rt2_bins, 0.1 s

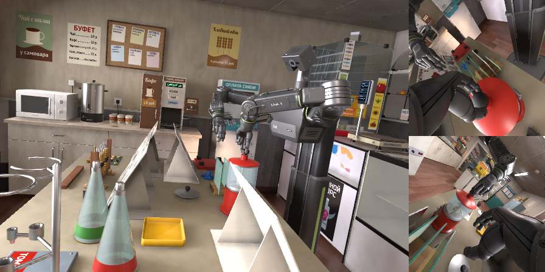R 434 -78 271, 11 24 -96, 23 94 26, 44, tips 13 10 104, 20 67 105, 5 68 105, -8 34 56, -18 33 50. L 426 152 273, 7 20 -98, 29 93 21, 27, tips 12 -18 104, 20 -58 105, 5 -58 105, -8 -34 52, -17 -33 47. Base. Camera 1040 1119 508, -39 -90 -17, -92 38 11

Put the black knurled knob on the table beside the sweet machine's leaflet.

0 128 128 128 128 128 128 116 128 128 128 128 128 128 128 128 128 128 128 128 128 128 128 128 128 128 128 128 170 216 128 128 128 128 128 128 128 128 128 128 128 127 128 128 127 128 128 128
